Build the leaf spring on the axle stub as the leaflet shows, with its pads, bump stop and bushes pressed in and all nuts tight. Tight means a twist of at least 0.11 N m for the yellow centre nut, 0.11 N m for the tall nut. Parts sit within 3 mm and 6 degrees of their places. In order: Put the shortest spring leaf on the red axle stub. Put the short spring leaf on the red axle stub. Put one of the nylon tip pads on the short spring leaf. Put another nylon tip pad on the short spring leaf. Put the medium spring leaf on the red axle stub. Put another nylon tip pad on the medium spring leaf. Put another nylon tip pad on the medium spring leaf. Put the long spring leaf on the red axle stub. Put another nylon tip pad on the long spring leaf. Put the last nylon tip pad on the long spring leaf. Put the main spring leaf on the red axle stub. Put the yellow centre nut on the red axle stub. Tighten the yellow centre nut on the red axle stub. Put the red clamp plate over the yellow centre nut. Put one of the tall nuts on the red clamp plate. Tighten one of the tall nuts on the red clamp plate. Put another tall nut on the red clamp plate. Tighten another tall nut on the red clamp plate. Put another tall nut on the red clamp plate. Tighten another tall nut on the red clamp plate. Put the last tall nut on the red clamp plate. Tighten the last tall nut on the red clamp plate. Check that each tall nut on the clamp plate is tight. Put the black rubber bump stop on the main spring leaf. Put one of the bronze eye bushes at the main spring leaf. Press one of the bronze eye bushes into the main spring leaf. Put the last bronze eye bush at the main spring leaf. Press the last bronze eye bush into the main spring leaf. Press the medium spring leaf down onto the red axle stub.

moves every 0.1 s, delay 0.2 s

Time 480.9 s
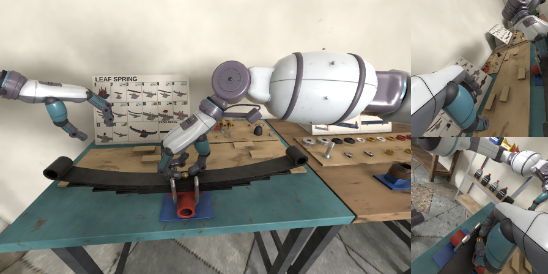C531 R482572324493600497408493462005t524539633i527575635m509554593e616522309 L412554356519597518431526432057t521481653i530403655m506404655e329522232 E496531

Rt501510496i501492495m500500497
Rt502516493i503486492m500499496
Rt501513495i502488493
Rt501508497i502491495m500500496
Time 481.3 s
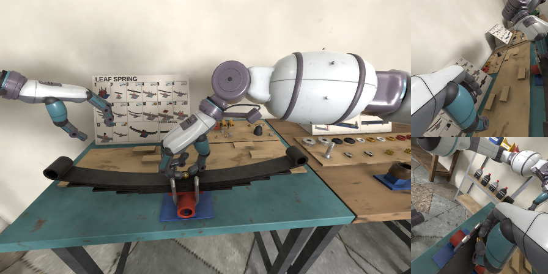C531 R482572324493600497408493462003t524540633i527573636m509554591e616522309 L412554356519597518431526432057t521481653i530403655m506404655e329522232 E496531

Rt500507497i502492495m500500496
R500501499500501500500m500500496
R500501499500508500500m500500496
R501501500500515500500t500508497i502491495m500500496
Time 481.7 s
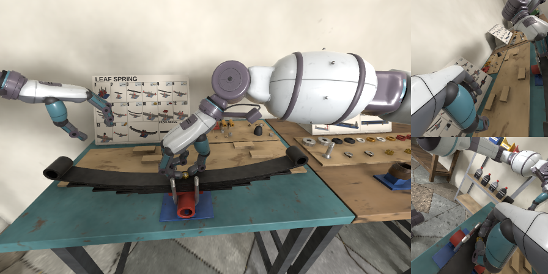C531 R482572325493600497408493462002t525540633i527573636m509554586e616522309 L412554356519597518431526432057t521481653i530403655m506404655e329522232 E496531

R501500500500518500500t501511496i502489494m500500496e513485488
R501500499500519500500t501512495i502487493m500500497
R501500499501519500500t501514494i502486492m500501497
R501500499501519500500t502515493i503484491
